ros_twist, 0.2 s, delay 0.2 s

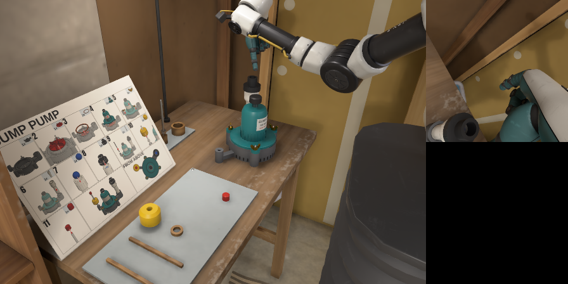R 474 -606 1055, -13 -4 -99, 32 -95 0, 71, tips 15 -12 123, 16 105 124, 6 44 74, -10 40 66, -22 39 59. Base. Camera 176 445 1410, 33 -78 -52, -92 -39 0

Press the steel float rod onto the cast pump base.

twist: {linear: {x: 0.000, y: 0.000, z: 0.000}, angular: {x: 0.00, y: 0.00, z: 0.00}}
gripper: {position: 0.071}
thumb: {thumb_x: 0.000, thumb_y: 0.000, thumb_z: 0.000}
index: {index_x: 0.000, index_y: 0.000, index_z: 0.000}
middle: {middle_x: 0.000, middle_y: 0.000, middle_z: 0.000}
ring: {ring_x: 0.000, ring_y: 0.000, ring_z: 0.000}
little: {little_x: 0.000, little_y: 0.000, little_z: 0.000}
cmd_vel: {linear: {x: 0.002, y: 0.000}, angular: {z: 0.42}}
